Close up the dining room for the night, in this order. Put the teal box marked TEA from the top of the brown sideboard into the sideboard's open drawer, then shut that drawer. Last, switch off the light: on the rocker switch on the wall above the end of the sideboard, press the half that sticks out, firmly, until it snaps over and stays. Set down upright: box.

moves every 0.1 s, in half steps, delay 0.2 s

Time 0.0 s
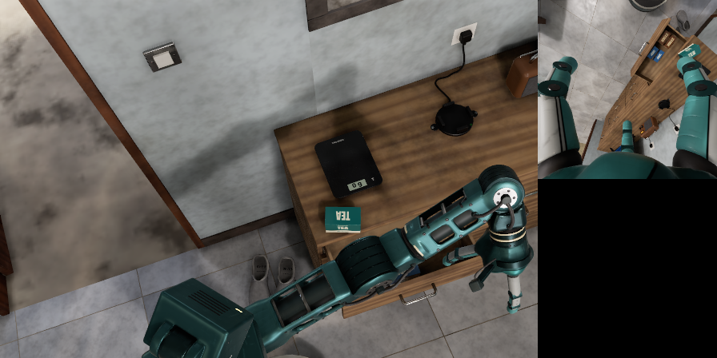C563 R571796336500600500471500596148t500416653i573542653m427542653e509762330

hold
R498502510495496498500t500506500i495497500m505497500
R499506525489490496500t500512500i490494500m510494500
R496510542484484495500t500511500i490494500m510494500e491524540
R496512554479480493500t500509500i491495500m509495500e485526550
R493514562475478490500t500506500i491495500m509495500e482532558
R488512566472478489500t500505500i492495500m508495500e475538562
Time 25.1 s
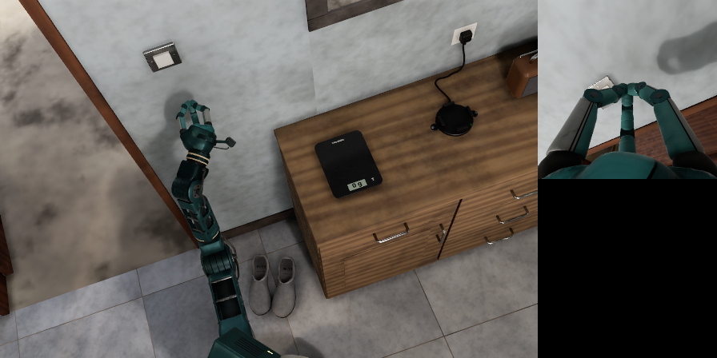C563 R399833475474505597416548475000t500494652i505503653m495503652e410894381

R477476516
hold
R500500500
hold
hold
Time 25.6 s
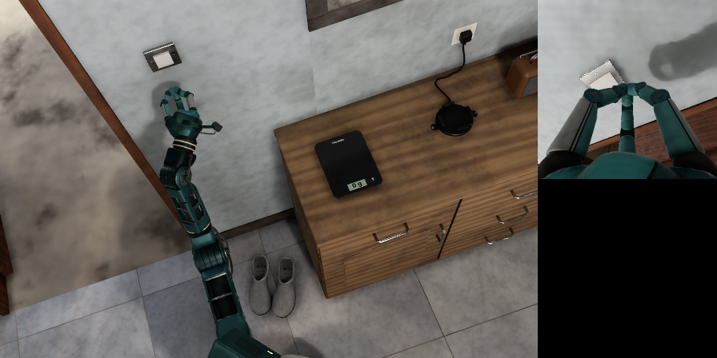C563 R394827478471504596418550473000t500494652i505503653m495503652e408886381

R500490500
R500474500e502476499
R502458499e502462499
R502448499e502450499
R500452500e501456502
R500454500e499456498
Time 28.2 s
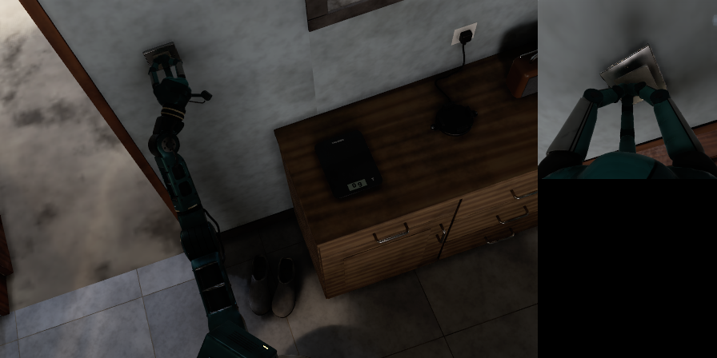C563 R390809492471503596417550474000t500494652i505503652m495503652e408853380

R510504470t500509495i481489486m519489486
R516502452t500464508i524514507m475514507
R519506439t500429503i563537502m437537502
R520512432t500430499i562536501m438536501
R520518428t500456492i546526493m455526493
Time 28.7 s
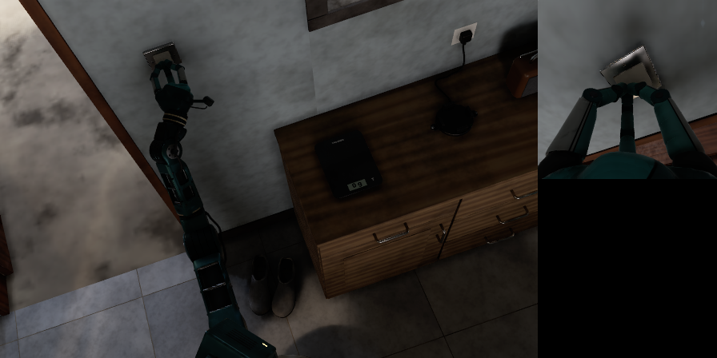C563 R392810485471503596417550474022t500475658i514508656m485508656e408866381

R518520428
R518520437
R515516450
R511512472
hold
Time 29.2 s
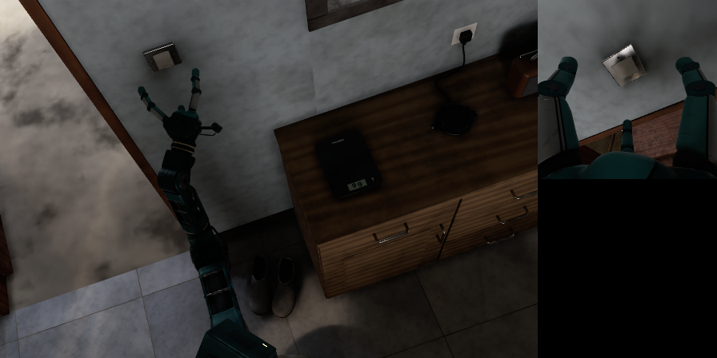C563 R397815467471503596417550474148t500415653i572542653m428542653e408882379

R500500500t500501500
hold
hold
hold
R500498500
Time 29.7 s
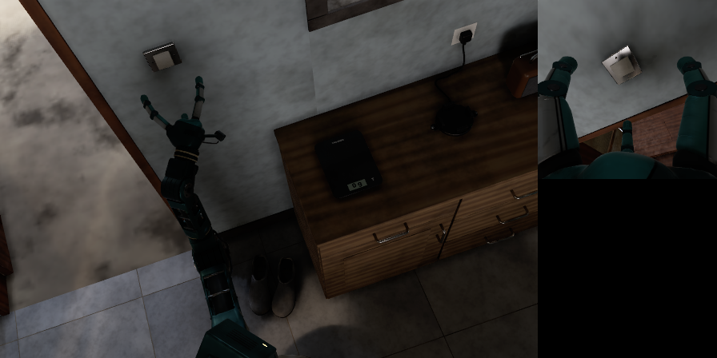C563 R398816465471503596417550474148t500416652i573542653m428542653e409883379

hold
hold
hold
hold
hold
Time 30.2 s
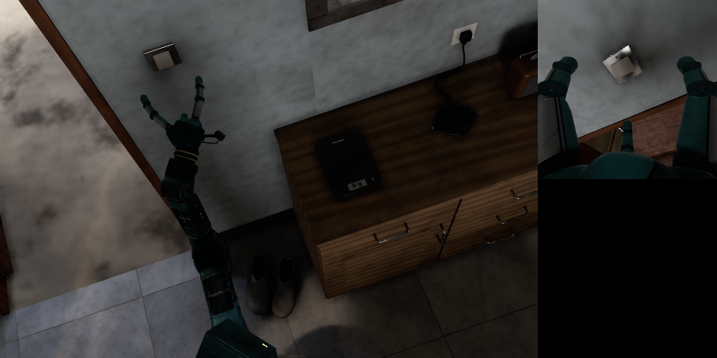C563 R398815465471503596417550474148t500416652i573542653m428542653e409882379

done
